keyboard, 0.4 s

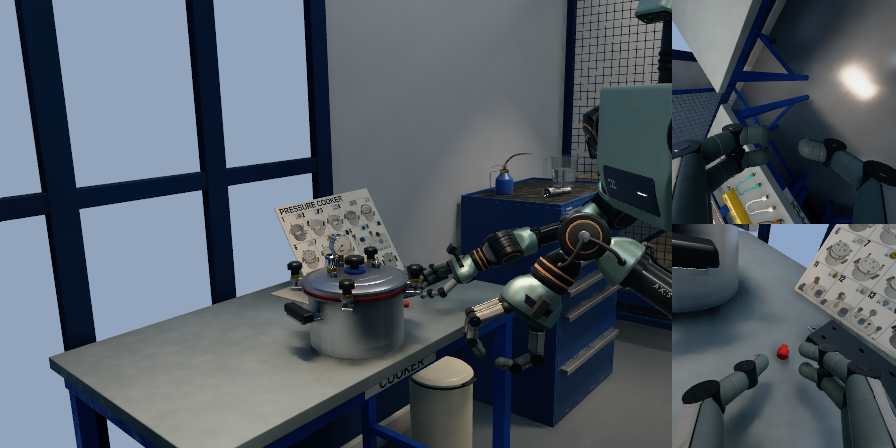R 216 499 1522, -87 47 12, -4 -32 95, 30, tips 0 -24 146, 12 23 147, -12 23 147. L 213 396 846, -58 81 4, 81 58 -5, 25, tips 0 22 130, 12 -20 131, -12 -20 130. Base. Camera 556, -1 20 98, 100 4 0

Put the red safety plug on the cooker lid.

R> a7 f5 w2 x1
